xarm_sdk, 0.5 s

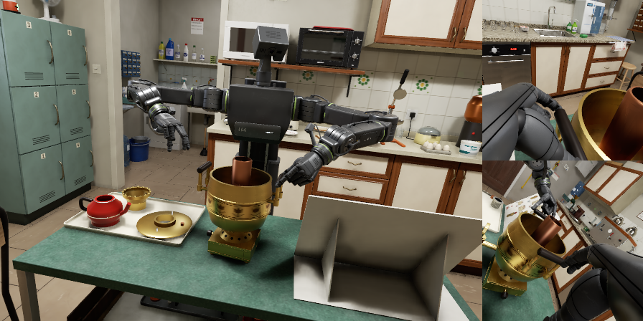R 487 -219 285, 18 26 -95, 55 78 32, 80, tips 12 -7 104, 20 86 105, 6 85 106, -8 34 55, -18 33 50. L 580 116 256, -11 -72 -68, -99 13 2, 56, tips 11 8 104, 12 -82 106, 5 -38 52, -8 -36 47, -18 -35 42. Base. Camera 1370 96 532, -95 -12 -29, -15 99 8
right.set_servo_cartesian([487.4, -218.7, 285.1, 161.5, -0.2, 144.9])
right.set_gripper_position(842)
right.move_thumb(12.4, -7.0, 104.3)
right.move_index(20.1, 85.7, 105.1)
right.move_middle(5.8, 85.1, 105.6)
right.move_ring(-7.9, 33.6, 54.9)
right.move_little(-18.0, 33.1, 50.0)
left.set_servo_cartesian([579.9, 116.1, 256.2, 178.3, -46.9, -96.4])
left.set_gripper_position(587)
left.move_thumb(11.2, 8.4, 103.8)
left.move_index(12.4, -82.1, 105.9)
left.move_middle(5.3, -37.8, 52.3)
left.move_ring(-8.3, -36.2, 46.6)
left.move_little(-18.4, -35.2, 42.4)
base.move(0.0, 0.0, 0.0)

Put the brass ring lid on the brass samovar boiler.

right.set_servo_cartesian([494.4, -253.1, 200.1, 171.6, 0.1, 114.1])
right.set_gripper_position(850)
right.move_thumb(12.5, -11.0, 103.7)
right.move_index(20.0, 88.7, 104.3)
right.move_middle(5.7, 89.4, 105.4)
right.move_ring(-7.9, 33.6, 55.0)
right.move_little(-17.8, 33.1, 49.5)
left.set_servo_cartesian([585.5, 150.4, 290.0, 178.7, -46.5, -97.2])
left.set_gripper_position(628)
left.move_thumb(12.1, 10.4, 102.8)
left.move_index(12.5, -88.8, 104.2)
left.move_middle(5.3, -36.5, 60.0)
left.move_ring(-8.2, -34.2, 51.9)
left.move_little(-18.5, -33.4, 46.5)
